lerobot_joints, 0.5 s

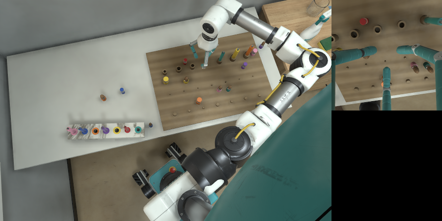R joints 74 89 -74 105 -91 89 -7, 400 -458 167, 0 0 -100, -92 -40 0, 43, tips 0 -28 199, 24 14 199, -24 14 200. Torso joints 382. Base. Camera 91 1 1212, 20 -16 -97, -62 -79 0
{"j1.pos": 74.1, "j2.pos": 88.5, "j3.pos": -73.7, "j4.pos": 105.2, "j5.pos": -90.9, "j6.pos": 89.4, "j7.pos": -7.1, "grip.pos": 24, "thumb_x.pos": 0.0, "thumb_y.pos": -27.8, "thumb_z.pos": 199.2, "index_x.pos": 23.9, "index_y.pos": 13.8, "index_z.pos": 199.3, "middle_x.pos": -24.2, "middle_y.pos": 13.8, "middle_z.pos": 199.6, "t1.pos": 381.7, "forward.pos": 0.0, "left.pos": 0.0, "turn_left.pos": 0.0}

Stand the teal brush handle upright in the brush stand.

{"j1.pos": 70.7, "j2.pos": 95.4, "j3.pos": -73.9, "j4.pos": 92.8, "j5.pos": -88.9, "j6.pos": 85.5, "j7.pos": -26.1, "grip.pos": 24, "thumb_x.pos": 0.0, "thumb_y.pos": -27.8, "thumb_z.pos": 199.2, "index_x.pos": 24.0, "index_y.pos": 13.7, "index_z.pos": 199.2, "middle_x.pos": -24.3, "middle_y.pos": 13.8, "middle_z.pos": 199.6, "t1.pos": 381.7, "forward.pos": 0.0, "left.pos": -0.1, "turn_left.pos": 0.0}
